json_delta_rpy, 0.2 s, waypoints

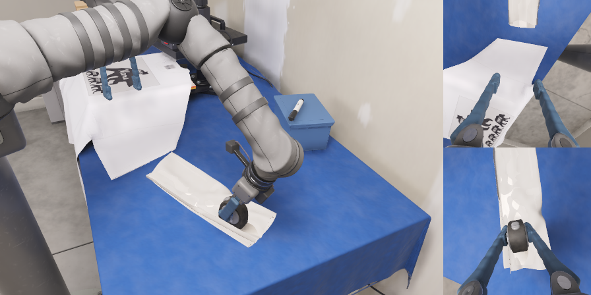R 436 -372 43, -6 43 -90, 99 14 0, 31. L 420 70 218, 0 0 -100, -100 3 0, 80. Camera 7 -785 664, 56 59 -59, 73 -69 1

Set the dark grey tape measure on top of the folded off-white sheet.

{"right": {"position": {"x": 0.0, "y": 0.0, "z": -2.0}, "rotation": {"roll": -0.1, "pitch": 0.1, "yaw": -0.1}, "grip": 0.00}, "left": {"position": {"x": -0.8, "y": -0.3, "z": 0.3}, "rotation": {"roll": 0.1, "pitch": -0.4, "yaw": 0.0}}}
